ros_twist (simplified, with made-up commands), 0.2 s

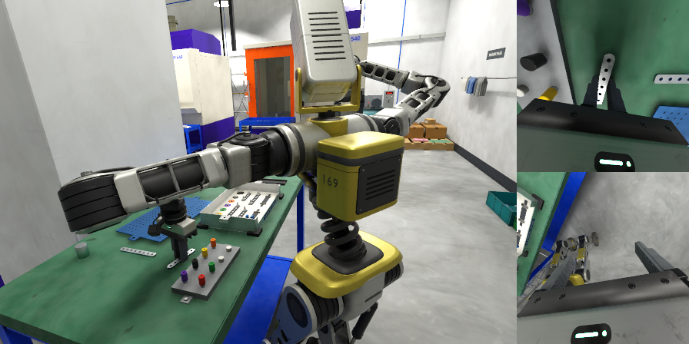R 293 -362 321, 0 0 -100, 0 -100 0, 110. L 238 367 13, 0 1 -100, 88 47 0, 16. Base. Camera -458 479 478, 83 -46 -32, -50 -86 -5

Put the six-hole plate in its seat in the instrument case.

right_twist: {linear: {x: 0.000, y: 0.000, z: 0.000}, angular: {x: 0.00, y: 0.00, z: 0.00}}
right_gripper: {position: 0.110}
left_twist: {linear: {x: 0.014, y: -0.014, z: 0.120}, angular: {x: 0.00, y: 0.00, z: -0.53}}
left_gripper: {position: 0.000}
cmd_vel: {linear: {x: 0.000, y: 0.000}, angular: {z: 0.00}}
